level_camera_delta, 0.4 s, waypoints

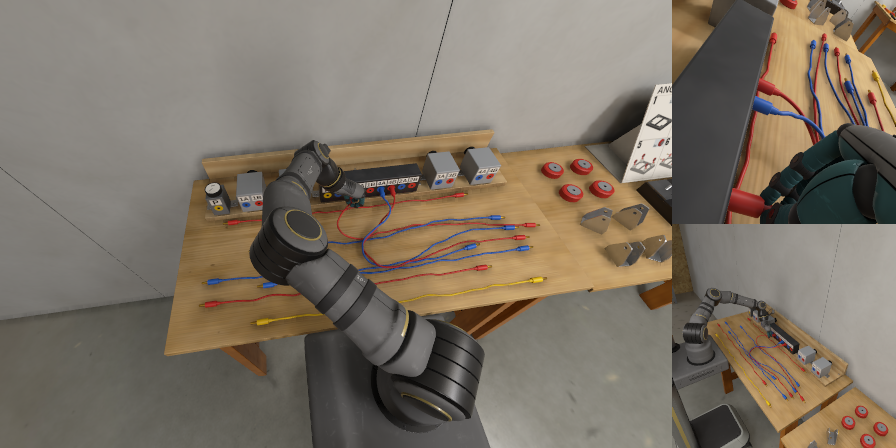R 44 646 536, -3 97 24, 97 9 -24, 0, tips 10 33 105, 19 44 105, 3 45 105. Base. Head -9 55. Camera 1553, 0 82 58, 100 0 0

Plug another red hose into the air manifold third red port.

R497501514501499500500t503510497i501496499m502495498 B500500500
